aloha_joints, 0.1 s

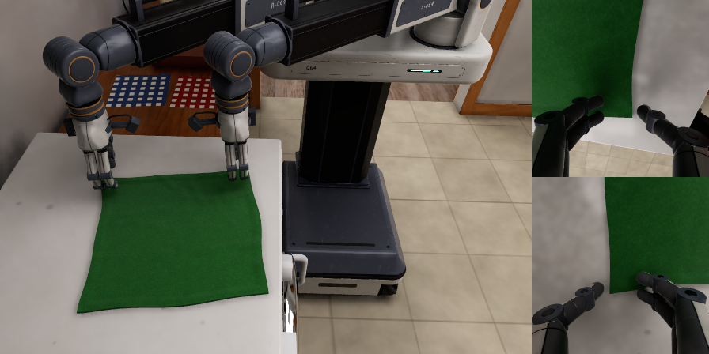R joints 42 93 196 0 -93 -51, 506 -584 887, 0 0 -100, 99 16 0, 41, tips 0 -30 145, 12 29 146, -12 29 146. L joints -50 93 240 0 -93 60, 472 -333 887, -1 1 -100, -99 -17 1, 42, tips 0 30 145, 12 -29 146, -12 -29 146. Torso joints 594. Camera 1105 -269 1479, -71 0 -70, -2 100 2
[-0.873, 1.615, 0.240, -0.002, -1.630, 1.040, 0.33, 0.000, 0.030, 0.145, 0.012, -0.029, 0.146, -0.012, -0.029, 0.146, 0.736, 1.619, 0.196, -0.002, -1.619, -0.896, 0.33, 0.000, -0.030, 0.145, 0.012, 0.029, 0.146, -0.012, 0.029, 0.146, 0.594]

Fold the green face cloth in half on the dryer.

[-0.875, 1.589, 0.240, -0.002, -1.603, 1.042, 0.33, 0.000, 0.030, 0.145, 0.012, -0.029, 0.146, -0.012, -0.029, 0.146, 0.737, 1.589, 0.196, -0.002, -1.589, -0.897, 0.33, 0.000, -0.030, 0.145, 0.012, 0.029, 0.146, -0.012, 0.029, 0.146, 0.594]
